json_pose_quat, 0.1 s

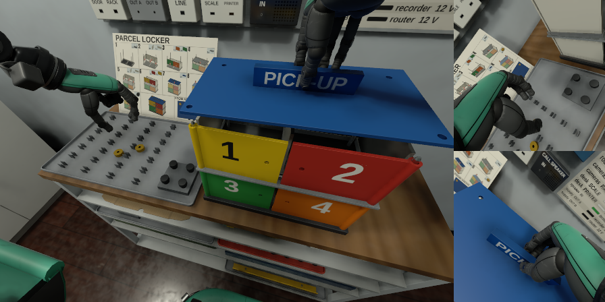R 456 -15 334, 2 2 -100, 99 12 2, 9, tips 15 32 125, 22 56 126, 4 56 126, -12 54 122, -29 52 110. L 417 372 203, 0 0 -100, -87 49 0, 44, tips 15 -17 124, 24 -76 125, 6 -76 125, -10 -40 66, -22 -39 60. Base. Head 15 40. Camera 143 23 478, 64 20 -74, 26 -96 -4
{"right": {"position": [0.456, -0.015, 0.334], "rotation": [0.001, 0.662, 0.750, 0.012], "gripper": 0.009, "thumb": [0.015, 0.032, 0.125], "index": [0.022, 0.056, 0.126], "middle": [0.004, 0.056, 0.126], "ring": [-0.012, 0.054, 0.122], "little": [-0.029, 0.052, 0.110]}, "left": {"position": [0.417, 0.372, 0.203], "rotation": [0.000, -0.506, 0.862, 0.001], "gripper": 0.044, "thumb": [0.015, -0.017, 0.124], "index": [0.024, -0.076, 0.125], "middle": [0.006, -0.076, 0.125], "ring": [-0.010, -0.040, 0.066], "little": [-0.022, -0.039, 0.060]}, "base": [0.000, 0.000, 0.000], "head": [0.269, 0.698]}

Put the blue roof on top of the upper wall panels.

{"right": {"position": [0.456, -0.013, 0.333], "rotation": [-0.004, 0.663, 0.748, 0.016], "gripper": 0.000, "thumb": [0.014, 0.054, 0.118], "index": [0.020, 0.041, 0.120], "middle": [0.004, 0.053, 0.125], "ring": [-0.013, 0.051, 0.121], "little": [-0.028, 0.051, 0.109]}, "left": {"thumb": [0.015, -0.018, 0.124], "index": [0.024, -0.076, 0.126], "middle": [0.006, -0.076, 0.126], "little": [-0.021, -0.039, 0.060]}}
